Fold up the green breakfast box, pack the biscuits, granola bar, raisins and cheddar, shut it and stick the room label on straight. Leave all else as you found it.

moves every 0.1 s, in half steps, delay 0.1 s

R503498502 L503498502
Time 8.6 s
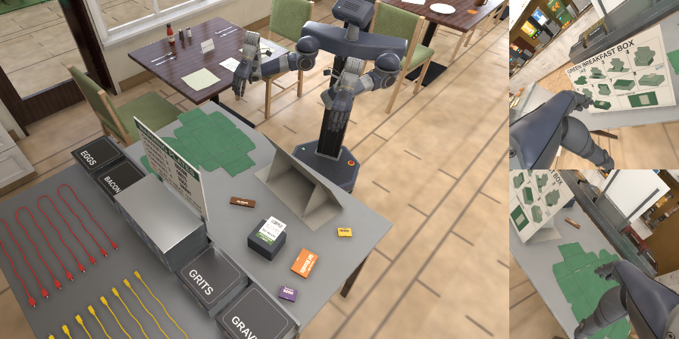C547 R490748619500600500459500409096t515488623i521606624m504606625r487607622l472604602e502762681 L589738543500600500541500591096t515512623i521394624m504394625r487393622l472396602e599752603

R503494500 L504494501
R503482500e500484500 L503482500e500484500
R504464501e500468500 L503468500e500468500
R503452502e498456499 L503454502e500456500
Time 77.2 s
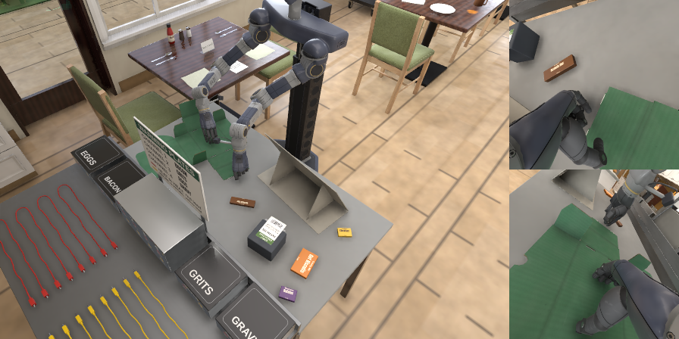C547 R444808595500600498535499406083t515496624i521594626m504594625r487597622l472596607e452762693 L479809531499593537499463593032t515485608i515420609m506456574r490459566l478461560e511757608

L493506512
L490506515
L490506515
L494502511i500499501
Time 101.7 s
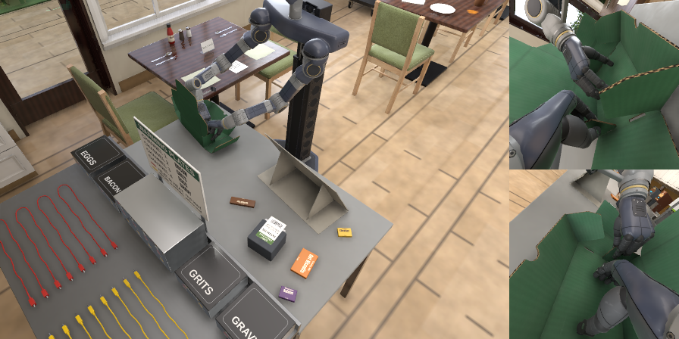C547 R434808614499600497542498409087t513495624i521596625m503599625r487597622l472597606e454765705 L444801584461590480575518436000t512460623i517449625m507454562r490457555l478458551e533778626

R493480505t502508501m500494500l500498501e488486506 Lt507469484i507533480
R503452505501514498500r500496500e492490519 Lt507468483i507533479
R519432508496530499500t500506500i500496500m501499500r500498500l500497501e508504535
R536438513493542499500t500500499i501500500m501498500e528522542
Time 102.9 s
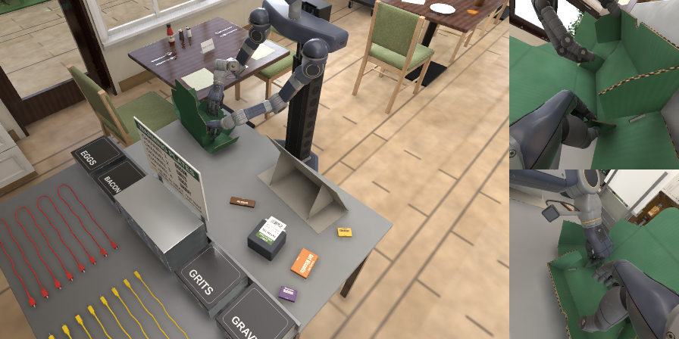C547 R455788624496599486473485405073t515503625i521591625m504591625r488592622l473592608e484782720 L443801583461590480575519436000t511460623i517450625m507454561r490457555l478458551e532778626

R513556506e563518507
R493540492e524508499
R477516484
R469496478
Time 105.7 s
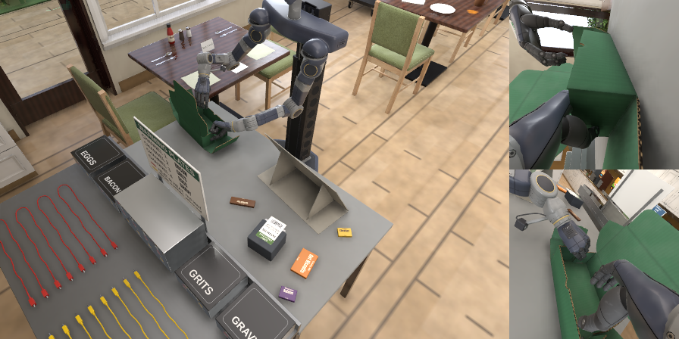C547 R434779630496598481500481402059t515503625i521576625m504577625r488578622l473579609e466771723 L444802583433563461566528431000t511459623i517450625m506454563r490457555l478458551e554786627

R423462559490450510500t500507500i499498500m500499500e452446518
R423462559490452510500t500500499i500499500m500499500r500498500e451446507
R423464559490452510500t500507499m500499500e448442495
R418470558484456513500t500512500e453444491
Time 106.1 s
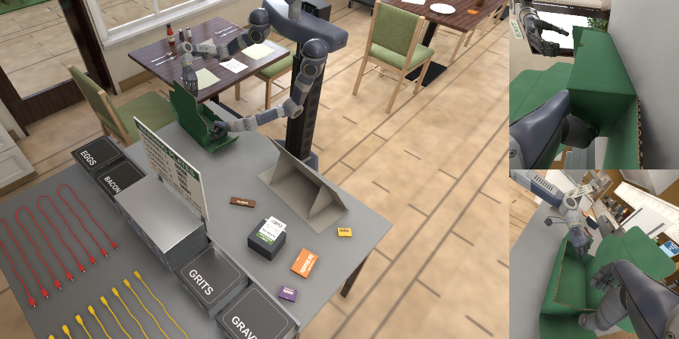C547 R416770643498596473536475410054t515505624i521574625m504575625r488575622l473577609e456760728 L444802583433563461566528431000t511459623i517450625m506454563r490457555l478458551e554786627

R411480557479464517500t500513500
R405502555475476521500t501510500i500495500m500497500
R406526548470488525500t500502500i499500500m499500500
R423552536471496523500t500506500i500498500m500499500
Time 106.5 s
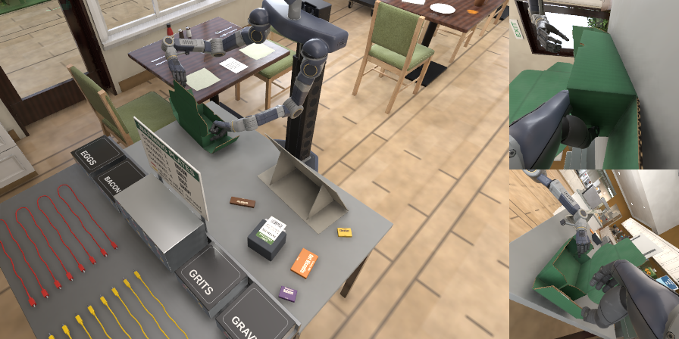C547 R396768655494589455560468427039t515518624i521571625m504573625r488575622l473577609e447750725 L444802583433563461566528431000t511459623i517450625m506454563r490457555l478458551e554786627

R444568522478498518500t500501500i500503500m500501500
R468572511484498513500m500501500
R486560504490498510500
R498538503
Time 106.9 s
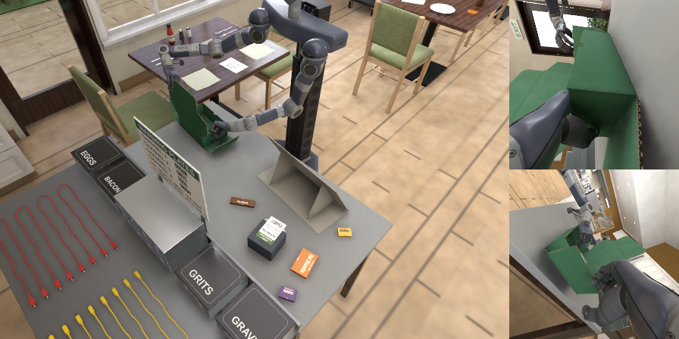C547 R385782659485579440566463434039t515520624i521574625m504574625r488575622l473577609e446751719 L444802583433563461566528431000t511459623i517450625m506454563r490457555l478458551e555787627

hold
hold
R501500498
hold
hold
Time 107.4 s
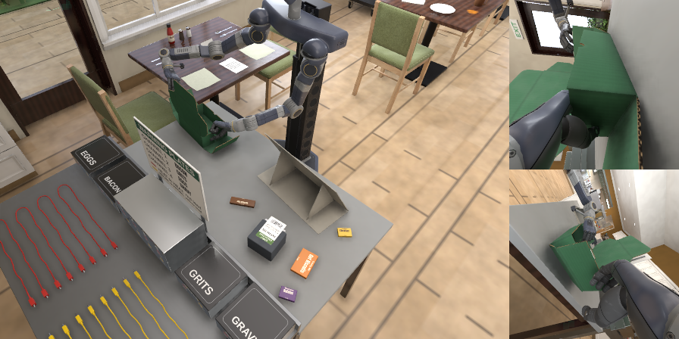C547 R385784659484579440566464434039t515520624i521574625m504574625r488575622l473577609e446751719 L444802583433563461566528431000t511459623i517450625m506454563r490457555l478458551e554786627

R507498488500500503500e505504507
R514496473501500506500e509512507
R520500465501502506500
R523502462501502506500
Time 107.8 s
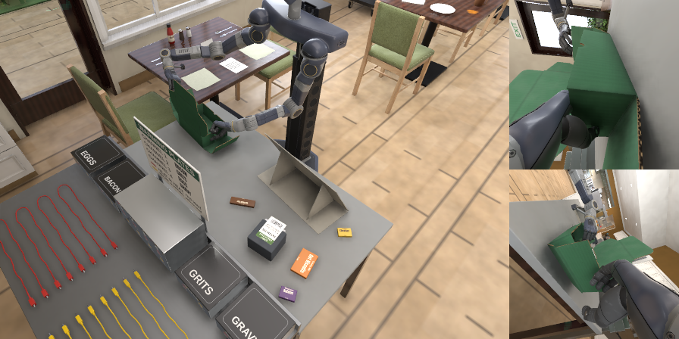C547 R387784654481578441567466434039t515520624i521574625m504574625r488575622l473577609e448754720 L444802583433563461566528431000t511459623i517450625m506454563r490457555l478458551e555786627

R528494456501504506500
R530480447501504508500t500497500i500503500m500503500r500503500l500502500
R531478445497502508500t500496500i500504500m500505500r500504500l500504500
R527484447492498504500t500498500i500502500m500504500r500502500l500502500
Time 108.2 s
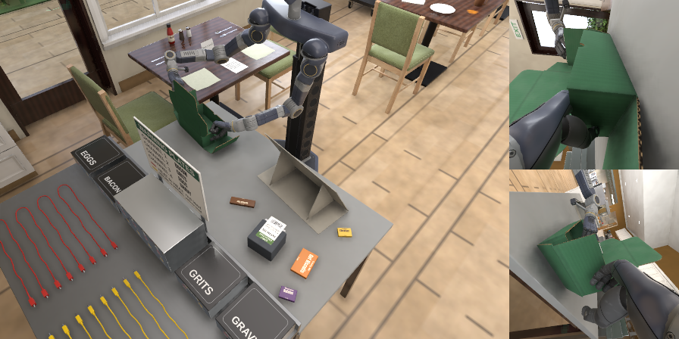C547 R393781644476577441567469432044t515517624i521577625m504576625r488577622l473579609e453760720 L444802583433563461566528431000t511459623i517450625m506454563r490457555l478458551e554786627

R524498450490494500500t500492500i500508500m500511500r500508500l500506500e502508484
R522510453488492498500t500497500i500502500m500506500r500502500l500502500e499508482
R520524459487492497500t500491500i500510500m500510500r500509500l500509500e503512477
R520534465489492494500i500510500m500504500
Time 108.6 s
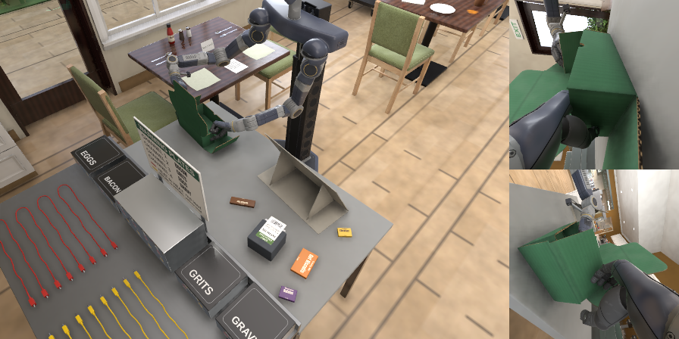C547 R397782635479573435569464438055t515513624i521580625m504584625r488582622l473583609e453761717 L444802583433563461566528431000t510459623i517450625m506454563r490457555l478458551e554786627

R517538472491492495500t500494500i500510500
R514542476492494497500i500508500
R518532474
R524518470502500501500t500501500i501501500m500499500r500499500l500501500
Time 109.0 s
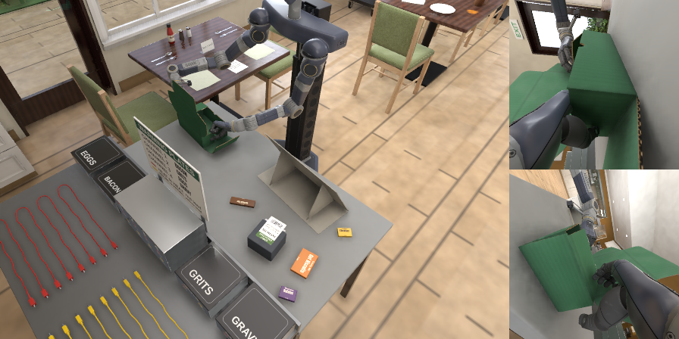C547 R401790629485569429571457444068t515506624i520591625m504588625r487588622l473588609e454763712 L444802583433563461566528431000t510459623i517450625m506454563r490457555l478458551e555786627

R526510470508504503500t500505500i501497500
R527508473511508506500t501512500i501492501m500497500r500496500l500497500
R522514482518516512500t501521498i501488500m500494499r500496500
R520522491528524520500t502532494i501481499m500490499r500496500l500497500e532522531
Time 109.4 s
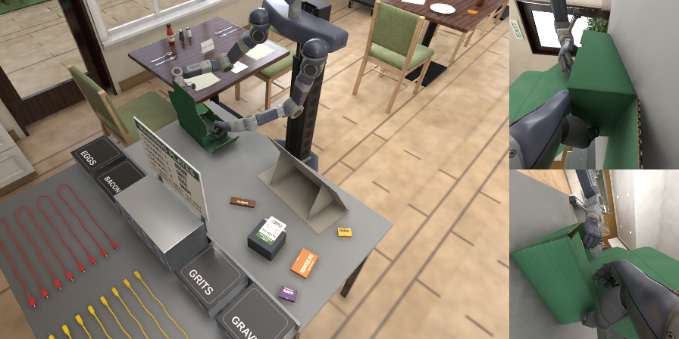C547 R406793623477573436569466436057t514513624i520586626m504585625r488585622l473586610e459769713 L444802583433563461566528431000t510459623i517450625m506454563r490457555l478458551e555786627

R515516494522518515500t503527495i500485499m500493499r500497500l500498500
R512508494508506506500t507519497i500490499m500495500r500495500l500496500
Rt504507499i500493499m500495500r500491500l500491500 L503526500
R507502495t504502500i500496500m500497501
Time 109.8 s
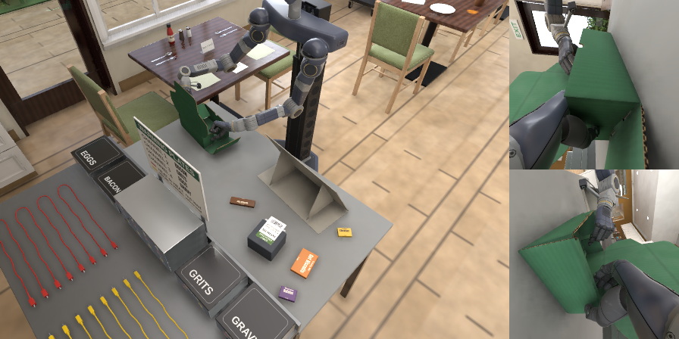C547 R407795624467577445565477428038t512524623i521578625m504577624r488580622l473582610e462770716 L444802583433563461567528431000t510460623i517450625m506454563r490457555l478458551e555786627

R507504495503500500500t503502500i500498500m500499500l500496500
R512514497505510509500t501502500i500499500m500502500r500502500l500502500 L503522500
R521526499511520522500t503498500i501500500m500498500r500497500l500499500 L503518500
R519526502511522524500t503498501m500496501r500494500l500497500 L503514500
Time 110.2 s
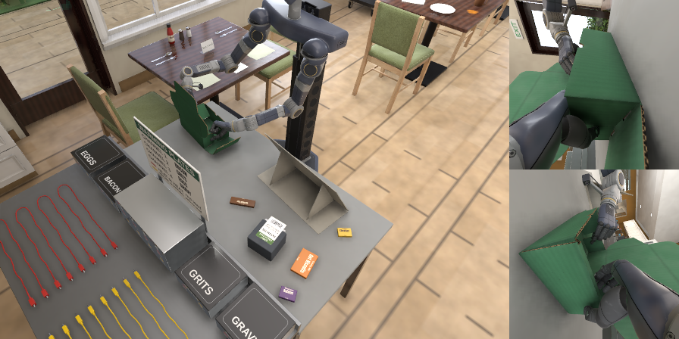C547 R408796624460576449562482424041t512521624i520577625m504576625r488575622l473577610e464772717 L444802583433563461567528431000t510460623i517450625m506454563r490457555l478458551e555786627

R507520508508518522500i501500500m500494500l500495500 L503508500
R496524512502512517500t501504500i500498500m500501500r500499500l500498500 L502504501500500497500
R493532512496506515500t501510499i500495500m500501500 L502500501500500497500
R494534513493502512500t501507499i500496500m500501500
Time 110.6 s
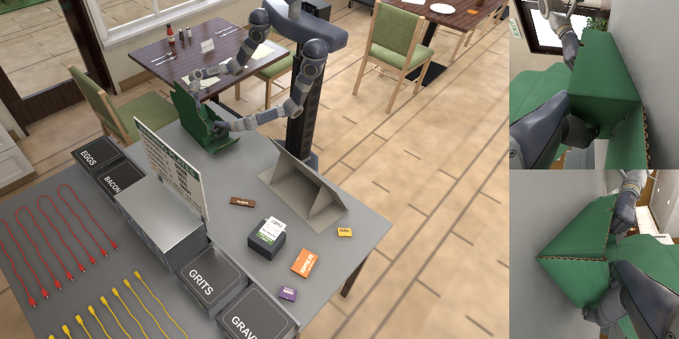C547 R408801625444571457555493417039t515521624i521577625m504573625r488570622l473573610e474778719 L444801583434564461567527431000t511460623i517450625m506454562r490457555l478458551e554786627

R497532510494500511500t501507499i500494500m500497500r500498500l500498500 L500500500
R498528506t500506498i500494499m500496499r500497500l500496500
R499534502499498504500t500507498i500493499m500496499
R500534500t501508498i500494499m500496499r500498500l500497500 L498504503
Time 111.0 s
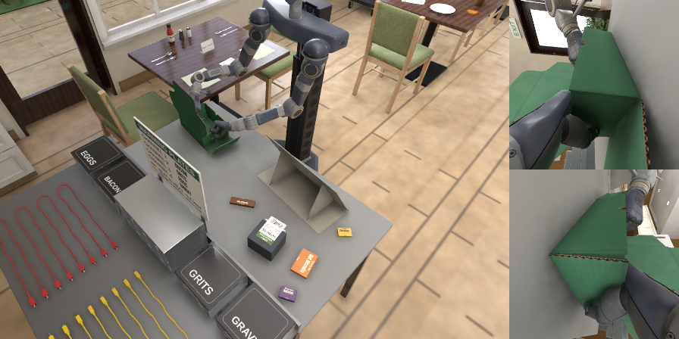C547 R407804626441568457554494416029t515528623i521573625m504570625r488569622l473571610e478780718 L445801583434564461567527431000t511460623i517450625m507455563r490457555l478458551e554786627

R500534500t501509498i500494499
R501534498t502510498i500494499m500497500r500498500
R501532498t502511498i500494499m500497500l500499500
R501522498t503512497i500494499m500497499r500498500l500498500
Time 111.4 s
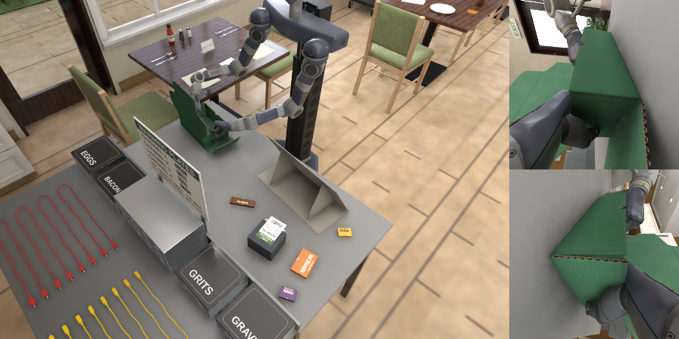C547 R408804627441569459553495416023t514530623i521569625m504567624r488566622l473569610e477780718 L444801583434564461567527431000t510460623i517450625m507455563r490457555l478458551e554786627

R502512497t503514496i500493499m500496499r500498500
R502502497t503515496i500493499m500496499l500498500
R502494497t503516495i500493498m500496499
R502490497t502519494i499492498m500496499r500498500l500498500
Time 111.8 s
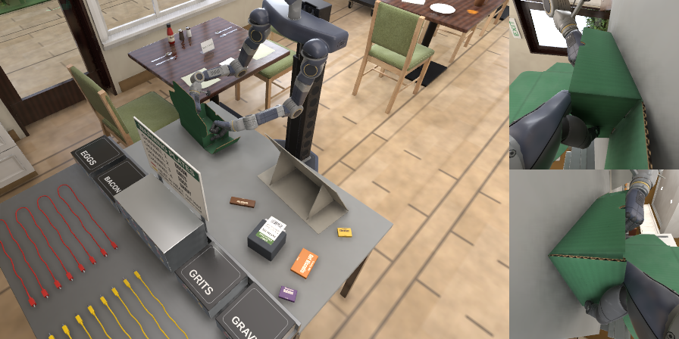C547 R407804626441569458554495416020t515530623i521566625m504565624r488564622l472566610e477780718 L444801583434564461567527431000t511460623i517450625m507455563r490457555l478458551e554786627

R504488498t501520494i499492498
Rt500522493m500496499
Rt500523492i500491498r500499500l500499500
Rt500524491m501495499
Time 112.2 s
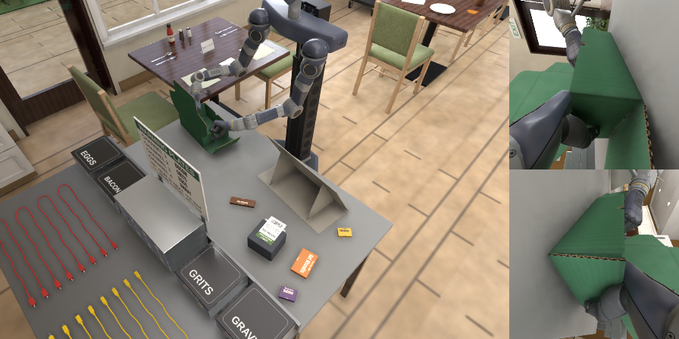C547 R407803626439567456555495416019t516530624i521565625m504564624r488563622l472565610e479780718 L444801583434564461567527431000t511460623i517450625m507455563r490457555l478458551e555786627

Rt500525490i500490497
Rt500526490
Rt500527489i499490497m500495498
Rt500528489i499489497
Rt500529488i499489496m500494498
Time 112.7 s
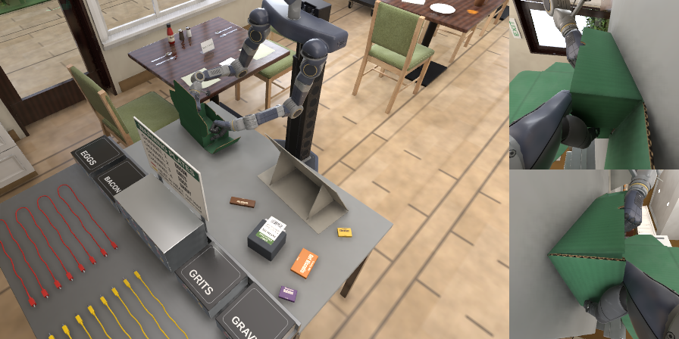C547 R407802626439566456555494416018t516530624i521564625m504563624r488562622l472564610e479781718 L444801583434564461567527431000t511460623i517450625m507455563r490457555l478458551e555786627

R503498500497498500500t500530487i500488496 L501504498
R503498500492498497500t501531487
R502496501486498492500t501532486i500487496
R500494503482498491500t501533485m500493497e499500504
